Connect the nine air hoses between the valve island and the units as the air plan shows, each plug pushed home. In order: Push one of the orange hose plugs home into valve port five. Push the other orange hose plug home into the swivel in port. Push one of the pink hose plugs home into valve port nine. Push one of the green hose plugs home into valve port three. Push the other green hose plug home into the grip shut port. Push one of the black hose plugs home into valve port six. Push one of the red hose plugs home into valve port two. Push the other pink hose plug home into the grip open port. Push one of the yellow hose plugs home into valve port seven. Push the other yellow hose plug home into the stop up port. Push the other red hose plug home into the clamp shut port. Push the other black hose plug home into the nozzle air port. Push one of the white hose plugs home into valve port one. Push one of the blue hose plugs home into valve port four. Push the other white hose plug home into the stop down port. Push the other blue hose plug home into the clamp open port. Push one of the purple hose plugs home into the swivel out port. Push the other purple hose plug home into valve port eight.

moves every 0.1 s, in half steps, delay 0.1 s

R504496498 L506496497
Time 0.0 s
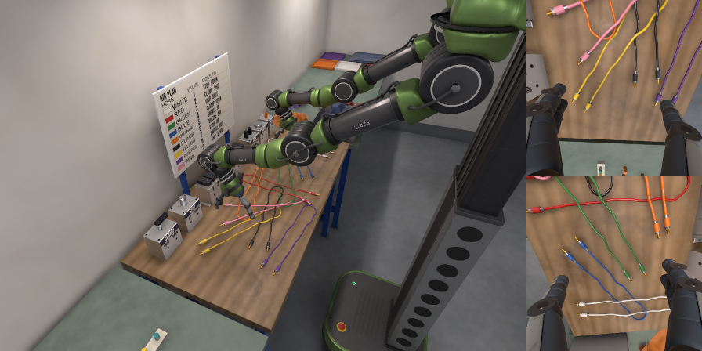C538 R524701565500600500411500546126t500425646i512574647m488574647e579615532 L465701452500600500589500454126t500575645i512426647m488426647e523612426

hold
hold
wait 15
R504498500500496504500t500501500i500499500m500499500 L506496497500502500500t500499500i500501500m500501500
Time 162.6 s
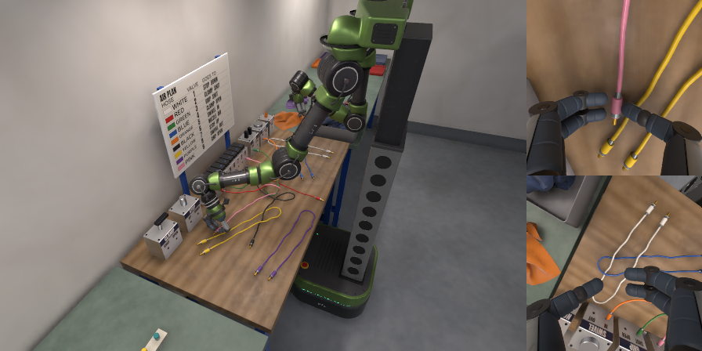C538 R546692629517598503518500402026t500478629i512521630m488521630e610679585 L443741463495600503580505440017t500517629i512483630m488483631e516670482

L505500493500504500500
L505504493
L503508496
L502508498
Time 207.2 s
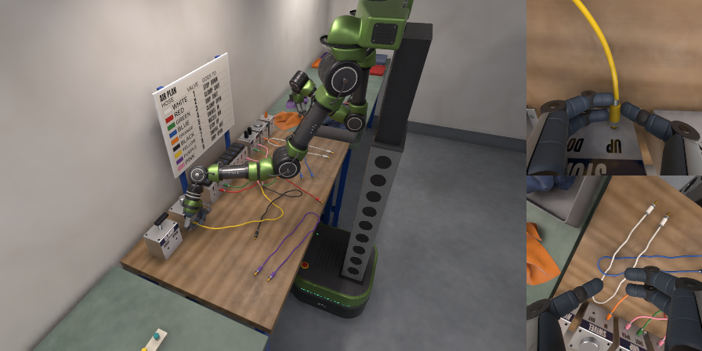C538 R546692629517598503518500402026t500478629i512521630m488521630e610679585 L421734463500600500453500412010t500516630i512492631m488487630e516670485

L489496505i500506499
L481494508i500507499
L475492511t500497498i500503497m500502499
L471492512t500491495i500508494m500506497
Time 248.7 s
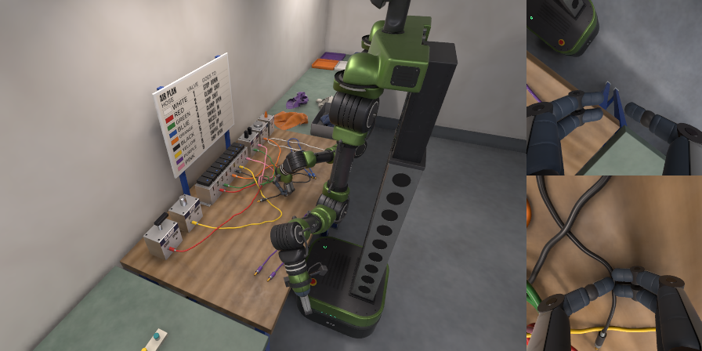C538 R517742520499600500574501433000t500491630i512506631m488506631e603697554 L522717370517598503517500401026t500522630i512479631m488479631e556697449

R585502467500476498500
R585502471500476498500
R583502484500478500500
R581502502500482500500
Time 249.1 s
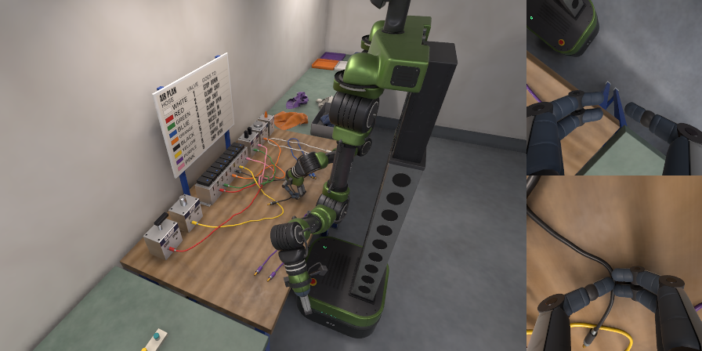C538 R530742514499600500582501443000t500491630i512506631m488505631e610698558 L522717370517598503517500401026t500522630i512479631m488479631e556697449

R570502516
R557502523498494498500
R539502519
R524502513500498498500
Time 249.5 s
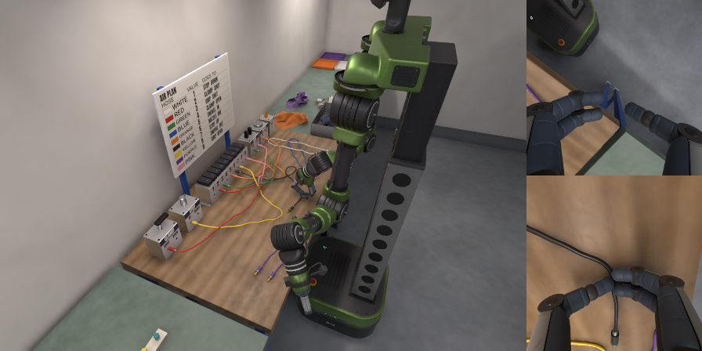C538 R541742515499600500586501449000t500491630i512506631m488506631e617698565 L522717370517598503517500401026t500522630i512479631m488479631e556697449

hold
R506502503
hold
hold
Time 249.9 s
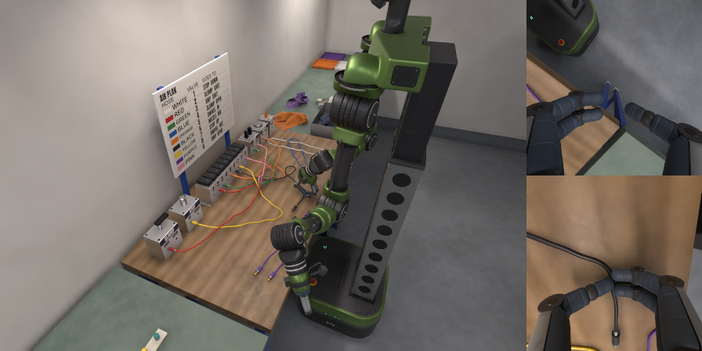C538 R543742516500600500587500450000t500491630i512506631m488506631e619697567 L522717370517598503517500401026t500522630i512479631m488479631e556697449

hold
R493502507500496500500
R481502512500492500500
R472502518500490500500
R470502518500488500500
R477502513
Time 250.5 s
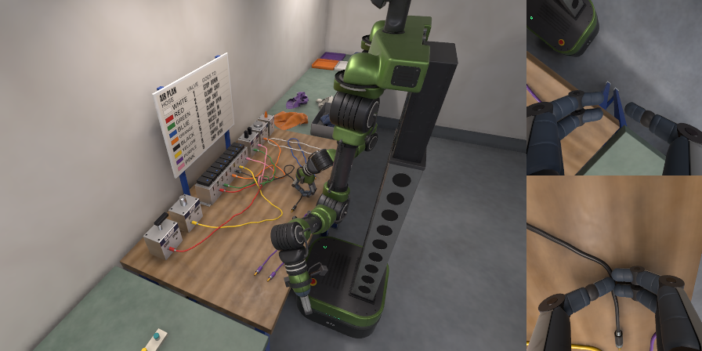C538 R540742518500600500589500454000t500492629i512506631m488506631e619697567 L522717370517598503517500401026t500522630i512479631m488479631e556697449

hold
hold
hold
hold
R502500502
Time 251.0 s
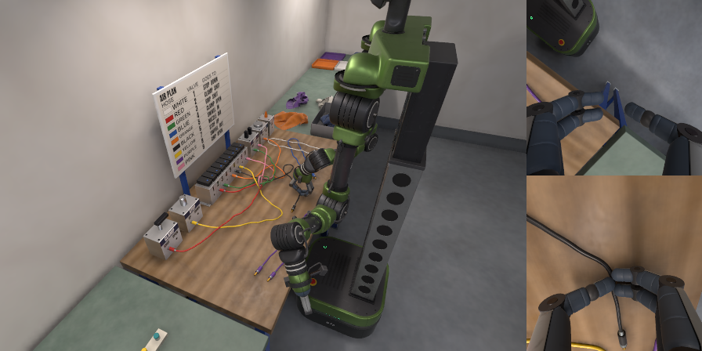C538 R538743519499600500590501456000t500492629i512506631m488506631e619697566 L522717370517598503517500401026t500522630i512479631m488479631e556697449

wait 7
Rt500504498i500496498
Rt500499499i500502499m500501499
Rt500491500i500510499m500510499
Rt500488500i500515499m500514499
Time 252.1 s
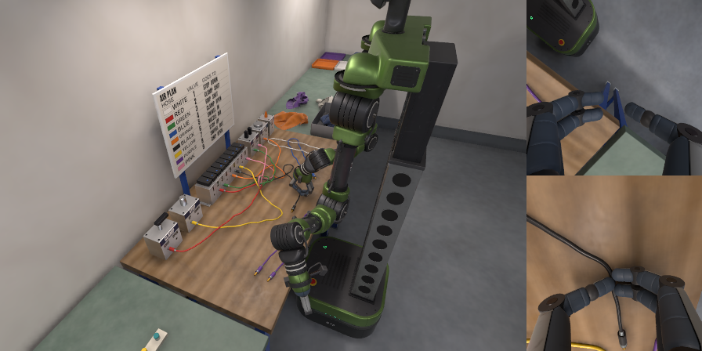C538 R538743519500600500590500456000t500491629i512506631m488507631e619697566 L522717370517598503517500401026t500522630i512479631m488479631e556697449

Rt500486501m500514499
Rm500508500
Rt500493500
Rt500495500
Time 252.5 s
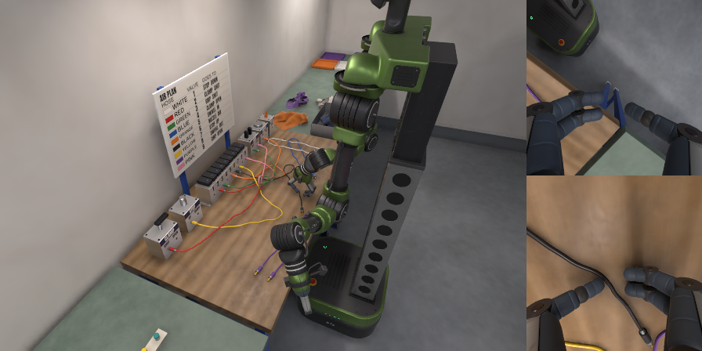C538 R538743519500600500590500456025t500478629i512520630m488520630e619697566 L522717370517598503517500401026t500522630i512479631m488479631e556697449

R500496500
R498484500t500498501
R493468495500498500500t500500501
R481444476500494500500t500503500
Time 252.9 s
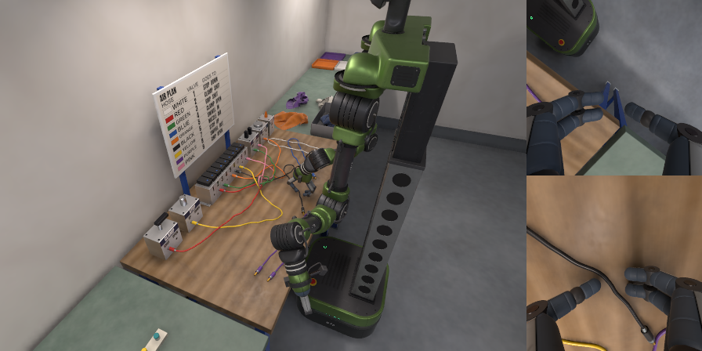C538 R538741519500600500590500456029t500474629i512521630m488521630e619698566 L522717370517598503517500401026t500522630i512479631m488479631e556697449

R468430452498490502500t500503500
R455432425498484502500
R449446412498480500500
R454468421498482498500
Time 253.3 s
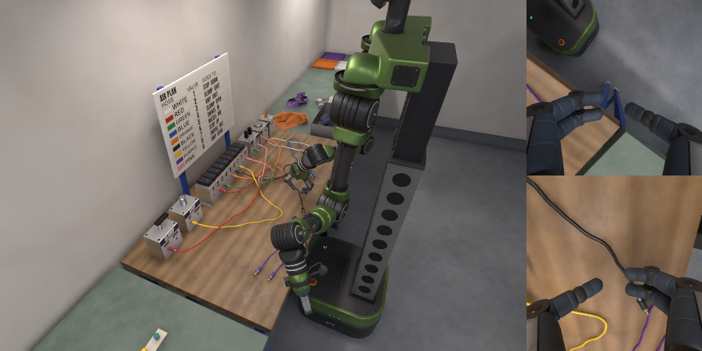C538 R532732511499600500592501462026t500477629i512521630m488521630e613698561 L522717370517598503517500401026t500522630i512479631m488479631e556697449

R464484440500486498500
R480494466
hold
hold
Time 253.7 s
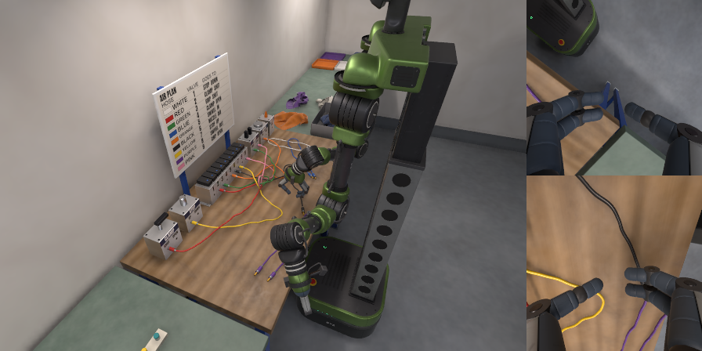C538 R526729501500600500595500469026t500477629i512521630m488521630e604697553 L522717370517598503517500401026t500522630i512479631m488479631e556697449

hold
hold
R498496502500498500500
R487484512500486502500
R472470522500472504500
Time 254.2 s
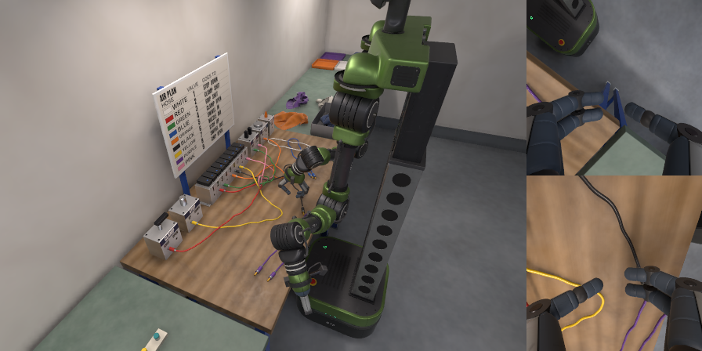C538 R526729501500600500595500469026t500477629i512521630m488521630e603697552 L522717370517598503517500401026t500522630i512479631m488479631e556697449

R463460531501460506500
R462458533501458508500
R471466526501468508500
hold
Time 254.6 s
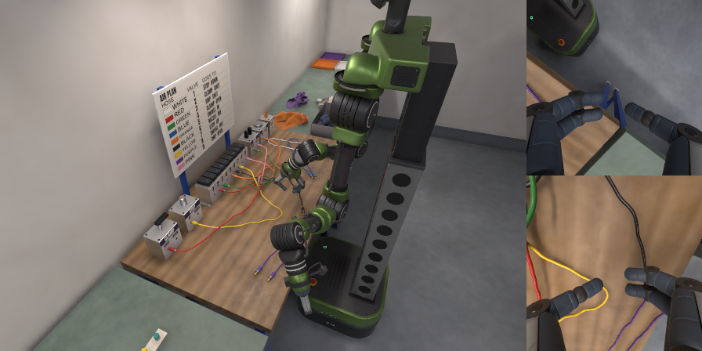C538 R521724505498600500599502486026t500477629i512521630m488521630e603697553 L522717370517598503517500401026t500522630i512479631m488479631e556697449

R497492506500492502500
hold
hold
hold
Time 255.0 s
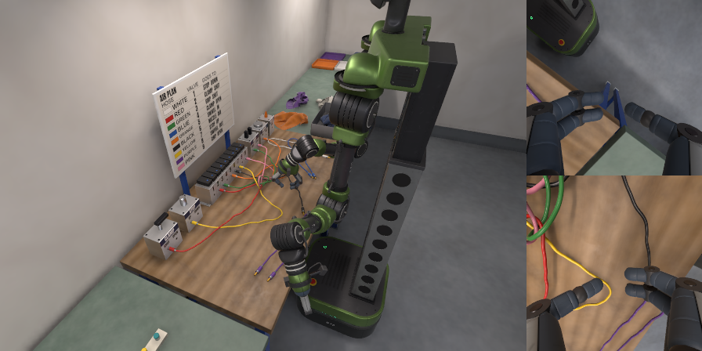C538 R519721507496600500600504494026t500477629i512521630m488521630e603697553 L522717370517598503517500401026t500522630i512479631m488479631e556697449

B496500500
B483501500
R504498500 B467501500
B457501500
B458501500
